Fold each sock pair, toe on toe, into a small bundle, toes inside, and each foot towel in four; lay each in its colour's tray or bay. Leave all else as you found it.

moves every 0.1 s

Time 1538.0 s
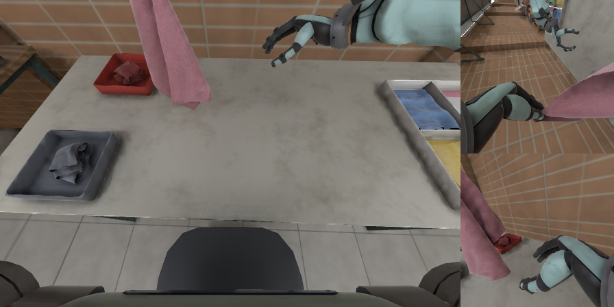C562 R522547343422561486482500598043t513510605i518566606m504566605e612514274 L463492349485566574404509472000t509462605i518460605m501459606e395504284 E500549

R505492498499501503500t500503500 L502499497504513500500
R506492498500501503500i500498500m500498500 L502499497504513500500
R506493497500502504500t500504500 L502499497504513499500
R505494497499502504500t500505500i500498500m500498500 L503499497505513499500
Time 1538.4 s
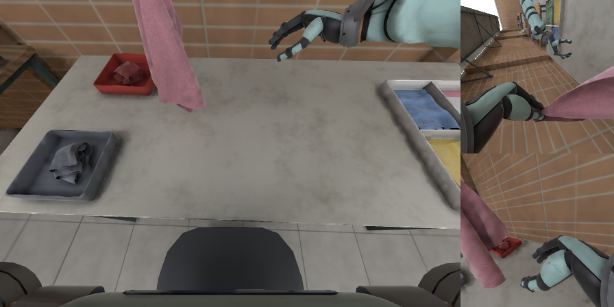C562 R525545342418556488485500599038t513513605i518564606m504564605e615515271 L464492348501561579401510493000t509462605i518460605m501459606e392509284 E500549

R505494497499501504500t500505499i500495499m500498499 L503499497505514500500
R506494498499501504500t500502500i500498500m500498500 L502499498504514500500
R506493498499501504500t500504499i500497499 L502499498504514499500
R505493498500501503500t501507499i500496499m500498500 L501499498505514499500e498511503
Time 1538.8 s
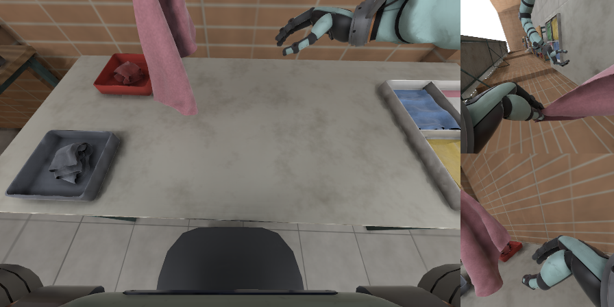C562 R527542342415551488487500599030t513518604i518560605m504562605e617517269 L466492348519555581402511515000t509462605i518460605m501459606e391515286 E500549

R503495498500501502500t500501500i500501500m500499500 L501499497505513500500
L502499497504513500500
L502500498504513500500
Ri500501500 L502499498505514499500
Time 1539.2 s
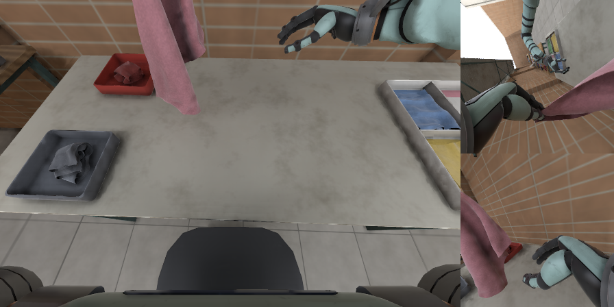C562 R528542342414550489487500599030t513518605i518561605m504561605e617517268 L467492347535549580407509536000t509462605i518460605m501459606e391519287 E500549

L502499498504513499500
L502499497504512500500
L502499497504512500500
L502499498504512500500
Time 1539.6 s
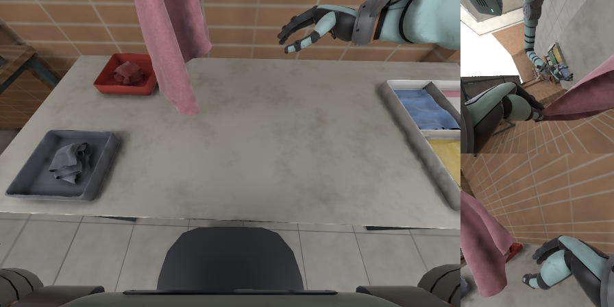C562 R528542342414550489487500599030t513518605i518561605m504561605e617517268 L469492346551544574416507553000t509462605i518460605m501459606e393523291 E500549

L502499498504511500500
L502499498503510500500
L501499498503509499500
L501499498503509499500
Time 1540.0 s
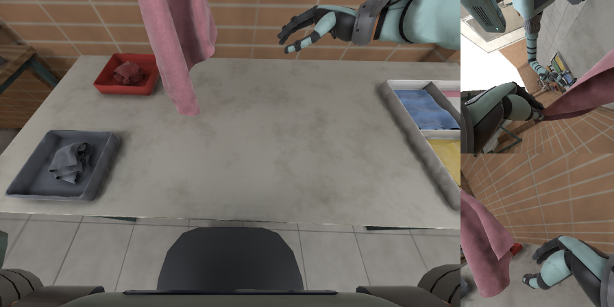C562 R528542342414550489487500599030t513518605i518561605m504561605e617517268 L470492346562540568425505566000t509462605i518460605m501459606e396525293 E500549

L501499498503508500500
L502499498503507500500
L502499498502507500500e511505508
L501498499502506500500
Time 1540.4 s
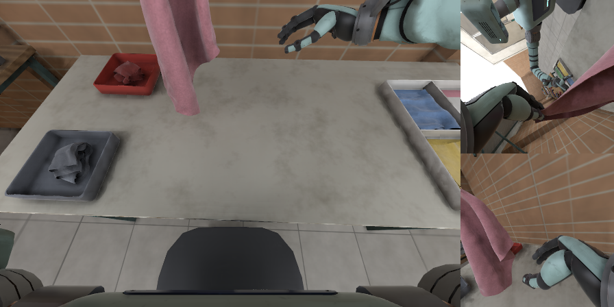C562 R528541342414550489487500599030t513518605i518561605m504561605e617517268 L471492345569537561433502574000t509462605i518460605m501459606e400527296 E500549

L501498499502505500500e511504507
L501498498502504500500
L500499498501502500500
hold
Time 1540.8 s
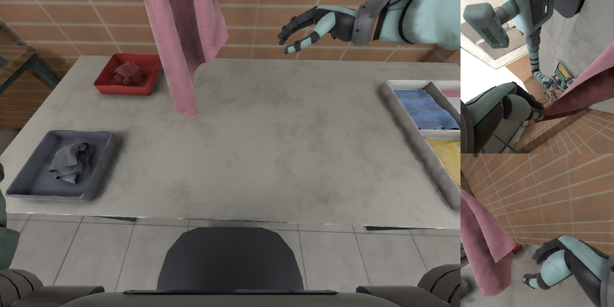C562 R528542342414550489487500599030t513518605i518561605m504561605e617517268 L471492345572536559437501578000t509462605i518460605m501459606e402528298 E500549

hold
hold
hold
hold
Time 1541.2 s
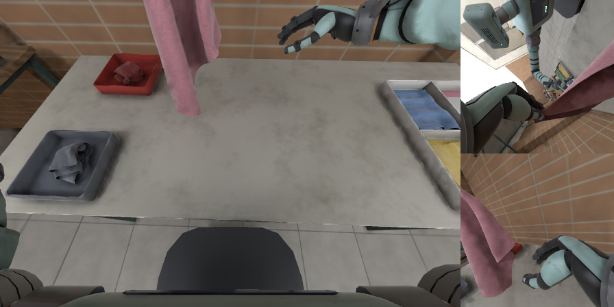C562 R528542342414550489487500599030t513518605i518561605m504561605e617517268 L471492345572536559437501577000t509462605i518460605m501459606e402528298 E500549

hold
hold
hold
hold
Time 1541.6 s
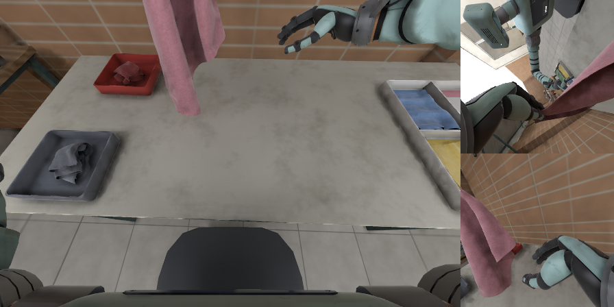C562 R528542342414550489487500599030t513518605i518561605m504561605e617517268 L471492345572536559437501577000t509462605i518460605m501459606e402528298 E500549

hold
hold
hold
hold
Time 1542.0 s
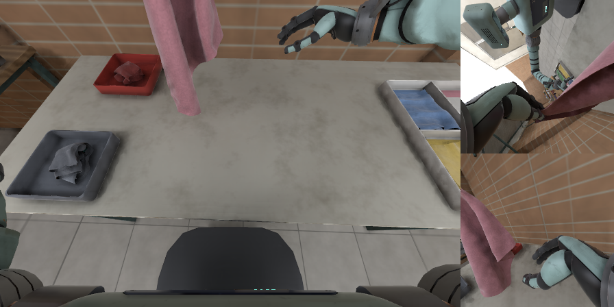C562 R528542342414550489487500599030t513518605i518561605m504561605e617517268 L471492345572536559437501577000t509462605i518460605m501459606e402528298 E500549

hold
hold
hold
hold
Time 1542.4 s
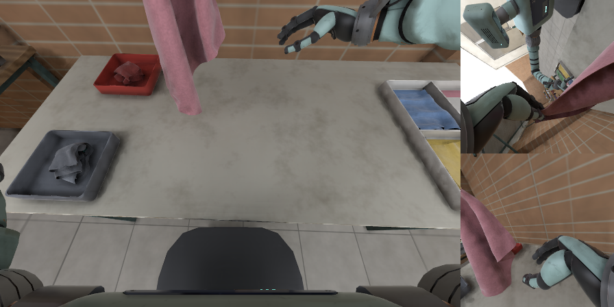C562 R528542342414550489487500599030t513518605i518561605m504561605e617517268 L471492345572536559437501577000t509462605i518460605m501459606e402528298 E500549

hold
hold
hold
hold
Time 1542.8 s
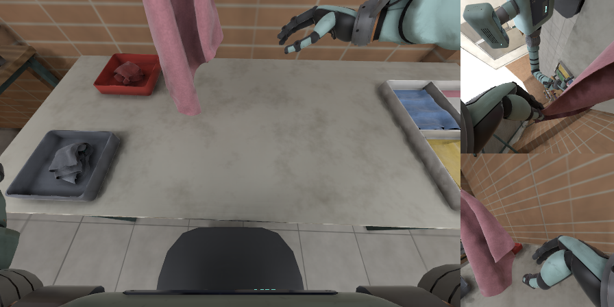C562 R528542342414550489487500599030t513518605i518561605m504561605e617517268 L471492345572536559437501577000t509462605i518460605m501459606e402528298 E500549

hold
hold
hold
hold
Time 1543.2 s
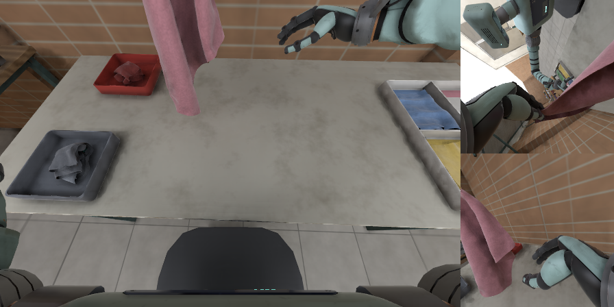C562 R528542342414550489487500599030t513518605i518561605m504561605e617517268 L471492345572536559437501577000t509462605i518460605m501459606e402528298 E500549

hold
hold
hold
hold
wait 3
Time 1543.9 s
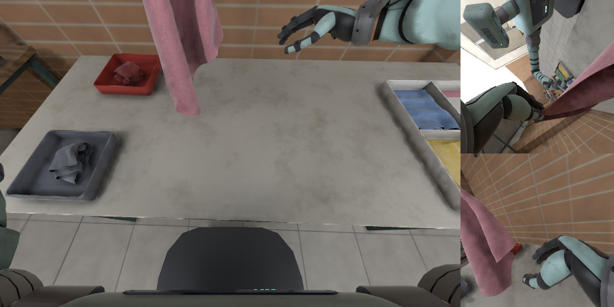C562 R528542342414550489487500599030t513518605i518561605m504561605e617517268 L471492345572536559437501577000t509462605i518460605m501459606e402528298 E500549

hold
hold
hold
hold
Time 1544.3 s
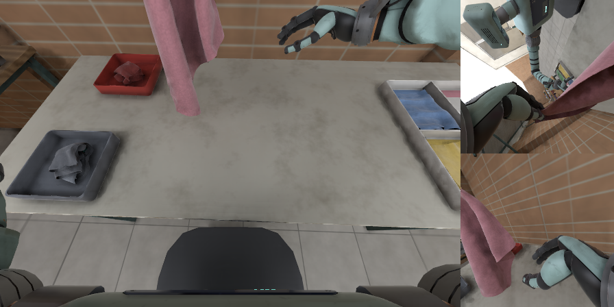C562 R528542342414550489487500599030t513518605i518561605m504561605e617517268 L471492345572536559437501577000t509462605i518460605m501459606e402528298 E500549

hold
hold
R503498503500498499500 L501498497500501500500e506503504
R507497506501495498500 L503498496500502500500e509504506
R509497507501493498500 L504498496501503499500e508505505
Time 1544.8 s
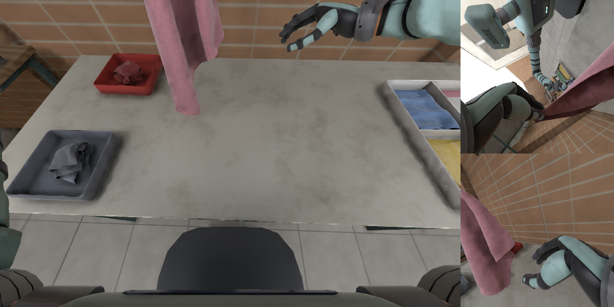C562 R529541343415551487485500599030t513518605i518561605m504561605e617519269 L472491345573536558438501578000t509462605i518460605m501459606e404529299 E500549

R509497507500493499500 L504498495501503499500e507505504
R509497507500494499500 L504498494500503499500
R508497506501494499500e496513510 L504498493501504499500e504502502
R508498506501493498500e496514511 L505499493501504498500e505504503
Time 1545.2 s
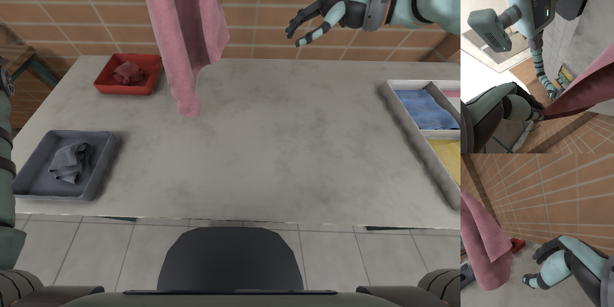C562 R534541346418553478474500596030t513518605i518561605m504561605e617523272 L474491343577534554442501581000t509462605i518460605m501459606e406530300 E500549

R509498506501493498500e495512511 L506500492500504498500
R509497506500494499500e494509511 L506500492501505499500
R508497506500494499500e493509512 L507498492501506499500e511505505
R509496506501494498500e492509512 L507497491501506498500e512506506
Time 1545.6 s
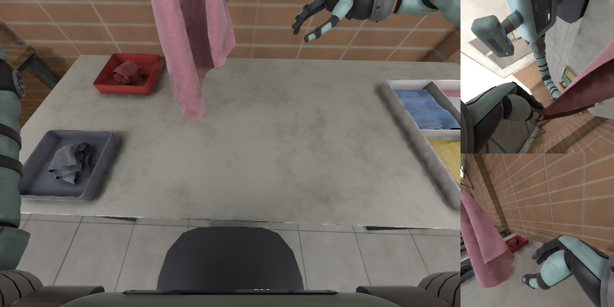C562 R538540349422555470464500593030t513518605i518561605m504561605e615527276 L477491339581532549448501586000t509462605i518460605m501459606e408532301 E500549

R509497506501494498500e491509513 L508499491501505498500e510507505
R508497507501494499500e490509514 L507500490501505498500e508506504
R508496506501494499500e489507514 L506500490501506498500
R506497505501494498500e488508515 L507499490501506498500
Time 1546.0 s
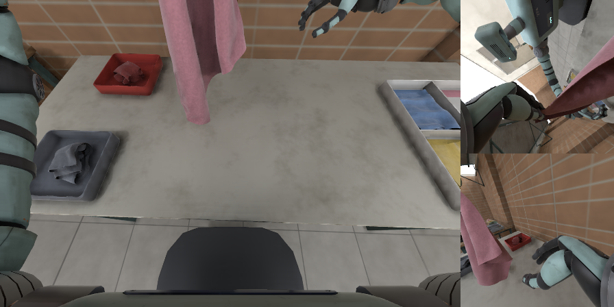C562 R542540353427557463455500589030t513518605i518561605m504561605e611531280 L480492336586529542455501589000t509462605i518460605m501459606e411535303 E500549

R503497503501494498500e488509514 L507498490501506498500
R502497502501495499500 L508499491501506498500
R503497502501495499500 L508499491501506498500
R503497502501495498500 L508500491501505498500
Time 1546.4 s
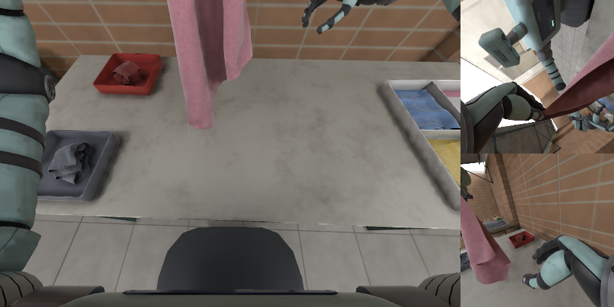C562 R544539354431559458447499585030t513518605i518561605m504561605e608533285 L484491332590526535464501593000t509462605i518460605m501459606e414536304 E500549

R502497502501495498500 L507500491501505499500e512506504
R501497502501494499500 L506500492501505499500e514506505
R501498503501494499500 L506499493501505498500e513506504
R501498503501495498500 L506499494500504498500
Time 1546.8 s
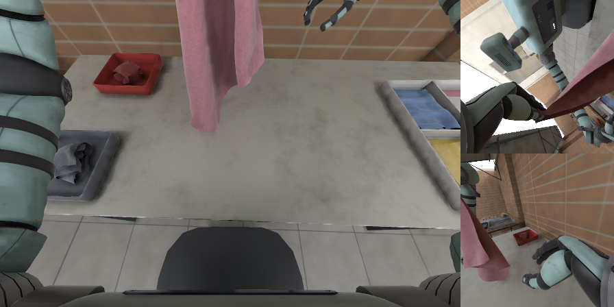C563 R545538356437561453440500580030t513518605i518561605m504561605e602535290 L488492328593523528471501596000t509462605i518460605m501459606e419538305 E500549

R501497502501495498500 L505499494500504499500
R502497501501495499500 L504499493501504499500
R502497502501495499500 L503499493501503499500
R502498502501494498500 L503499494500502499500
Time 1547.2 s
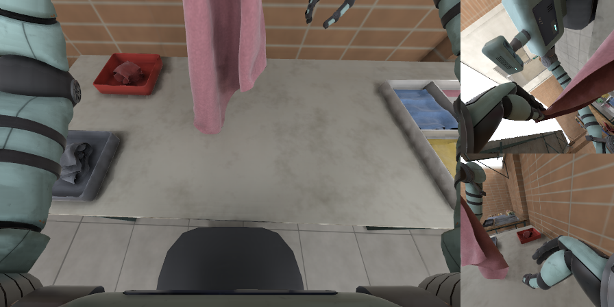C562 R547538357442563449434500575030t513518605i518561605m504561605e596536294 L490492326595522524476501597000t509462605i518460605m501459606e421539306 E500549

R501499501501494498500 L502498495500502499500
R500499500501497499500 L501498496
hold
L500499498
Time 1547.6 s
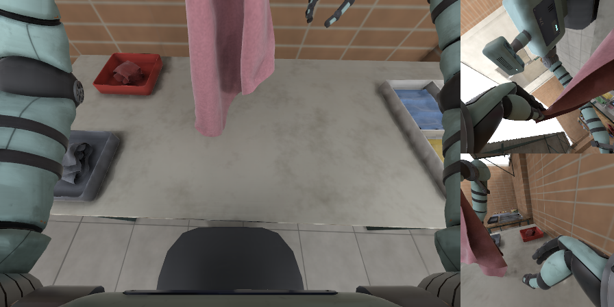C563 R548538358445564446430500571030t513518605i518561605m504561605e592535296 L491492325595521522477501597000t509462605i518460605m501459606e422540306 E500549

hold
hold
hold
hold
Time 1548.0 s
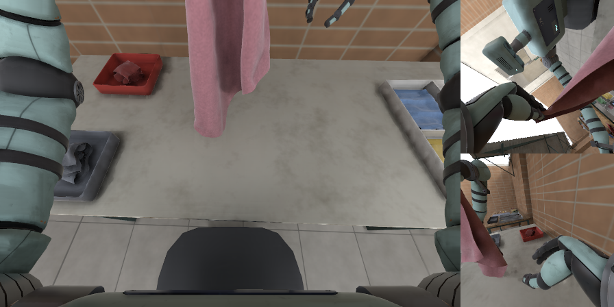C562 R548538358445564447430500572030t513518605i518561605m504561605e592535297 L491492325595521522477501597000t509462605i518460605m501459606e422540306 E500549

R498498498 L499499499
hold
hold
L499498498
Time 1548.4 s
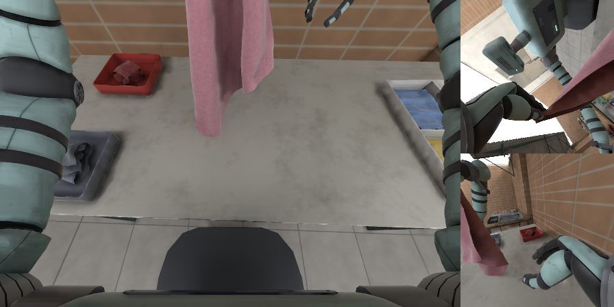C562 R547538358445564447430500572030t513518605i518561605m504561605e592535297 L491492325595521522477501597000t509462605i518460605m501459606e422540306 E500549

hold
hold
hold
hold
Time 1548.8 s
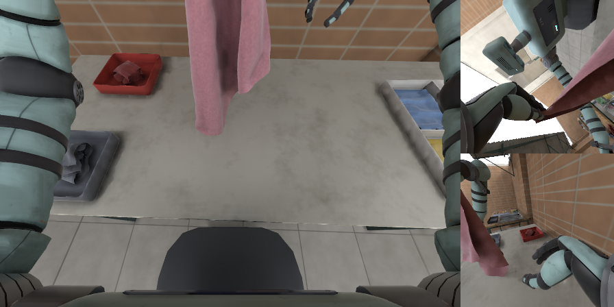C562 R547538358445564447430500572030t513518605i518561605m504561605e592535297 L491492325595521522477501597000t509462605i518460605m501459606e422540306 E500549

hold
hold
hold
hold
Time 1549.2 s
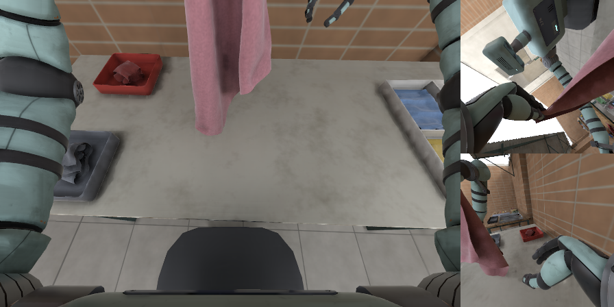C562 R547538358445564447430500572030t513518605i518561605m504561605e592535297 L491492325595521522477501597000t509462605i518460605m501459606e422540306 E500549

hold
hold
hold
hold
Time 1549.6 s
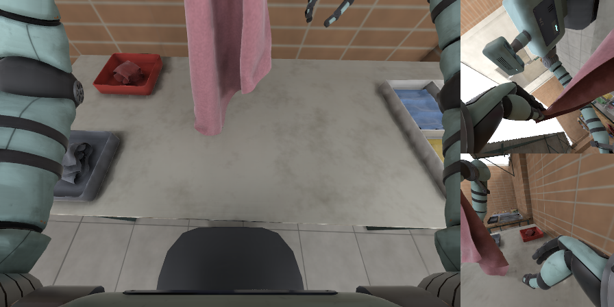C562 R547538358445564447430500572030t513518605i518561605m504561605e592535297 L491492325595521522477501597000t509462605i518460605m501459606e422540306 E500549

hold
hold
hold
hold
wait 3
